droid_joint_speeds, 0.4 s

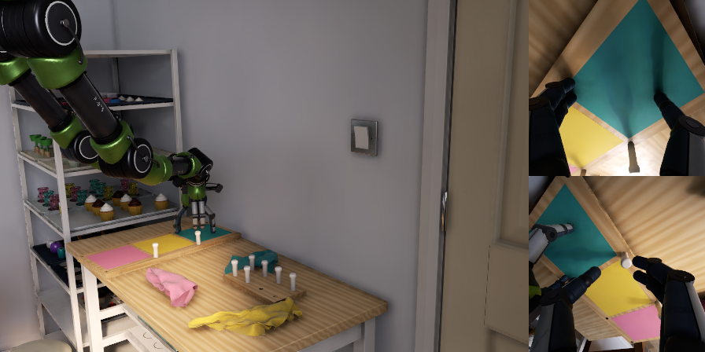R joints -30 32 51 35 -47 130, 609 154 877, 5 12 -99, -42 -90 -13, 45, tips 0 -32 146, 12 30 147, -12 30 147. L joints 10 29 47 -141 57 -71, 659 262 813, 1 0 -100, 71 -71 0, 110, tips 0 62 146, 12 -65 146, -12 -65 146. Torso joints 721. Base. Camera -204 -1303 1383, 59 78 -21, 80 -60 -3

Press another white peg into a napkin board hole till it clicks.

[-0.05, 0.26, -0.59, -0.09, 0.17, -0.04, 0.65, 0.000, 0.000, 0.000, 0.000, 0.000, 0.000, 0.000, 0.000, 0.000, 0.00, 0.00, 0.00, 0.00, 0.00, 0.00, 0.14, 0.000, 0.000, 0.000, 0.000, 0.000, 0.000, 0.000, 0.000, 0.000, 0.000, 0.000, 0.000, 0.000]
